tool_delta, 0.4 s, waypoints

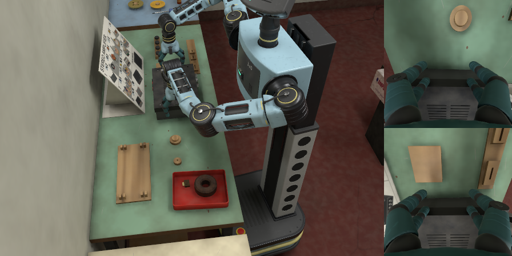R -139 1130 1493, 3 100 1, 99 -3 10, 75, tips 18 -46 131, 19 46 131, -19 46 131, -19 -46 131. L -104 1129 1169, 3 100 -1, -99 3 -11, 76, tips 19 46 131, 19 -46 131, -19 -45 132, -19 47 131. Base. Camera 2030, -3 73 68, 100 4 0

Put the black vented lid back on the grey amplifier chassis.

R496500502503500499501t500500500i500500500m500500500r500499500 L494497502499499500499t500500499i500500500m500498500r500498499 B500500500
